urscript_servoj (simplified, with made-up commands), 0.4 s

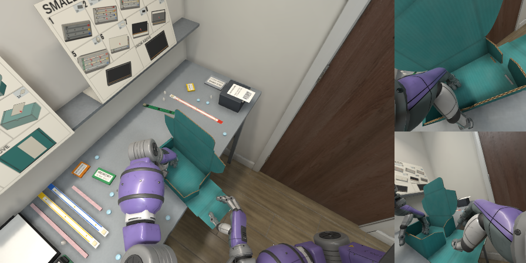R joints 45 8 -79 109 -57 -101 131, 431 60 918, 80 30 -52, 51 -80 33, 40, tips 15 20 124, 21 75 125, 4 76 125, -12 77 121. L joints 91 20 -57 45 71 -75 -43, 635 171 881, -15 25 -96, -50 82 29, 79, tips 15 1 124, 21 -94 126, 4 -94 125, -12 -95 121. Torso joints 449. Base. Camera 305 187 1620, 51 -23 -83, -40 -92 0
right: servoj([0.7877, 0.1318, -1.3727, 1.9089, -0.9907, -1.7679, 2.2819])
right: rq_move(148)
right: set_thumb([0.015, 0.020, 0.124])
right: set_index([0.021, 0.075, 0.125])
right: set_middle([0.004, 0.076, 0.125])
right: set_ring([-0.012, 0.077, 0.121])
left: servoj([1.5839, 0.3562, -0.9885, 0.7774, 1.2366, -1.3135, -0.7469])
left: rq_move(44)
left: set_thumb([0.015, 0.001, 0.124])
left: set_index([0.021, -0.094, 0.126])
left: set_middle([0.004, -0.094, 0.125])
left: set_ring([-0.012, -0.095, 0.121])
set_torso([0.449])
set_base([0.000, 0.000, 0.0000])

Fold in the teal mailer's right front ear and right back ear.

right: servoj([0.7488, 0.3085, -1.5564, 2.0116, -1.2454, -1.6462, 2.0331])
right: rq_move(144)
right: set_thumb([0.015, 0.019, 0.124])
right: set_ring([-0.012, 0.076, 0.121])
left: servoj([1.5848, 0.3365, -1.0068, 0.7375, 1.2231, -1.3213, -0.7594])
left: rq_move(40)
left: set_index([0.021, -0.096, 0.125])
set_torso([0.448])
